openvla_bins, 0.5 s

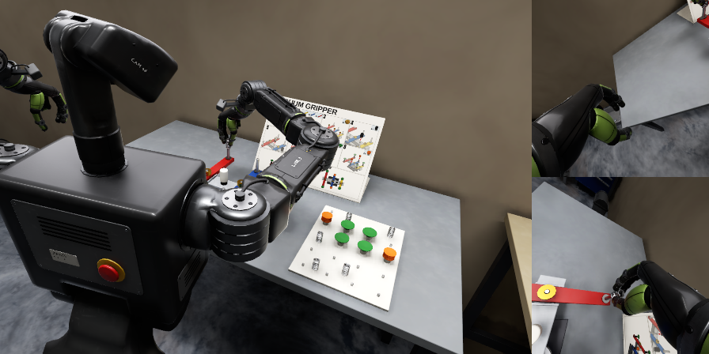R -126 -122 1113, -6 84 53, -66 -44 61, 10, tips 15 35 124, 24 58 125, 6 61 125, -10 42 57, -22 41 52. L -591 -152 916, -6 85 53, -25 50 -83, 42, tips 15 -19 124, 23 -76 125, 6 -76 125, -10 -40 66, -21 -39 59. Base. Camera 660, 6 -85 -53

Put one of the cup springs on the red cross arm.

126 153 143 128 128 128 0 128 125 129 128 129 129 128 130 129 128 128 128 127 128 128 128 128 128 128 128 128 113 128 128 128 128 128 128 128 128 128 128 128 128 128 128 128 128 128 128
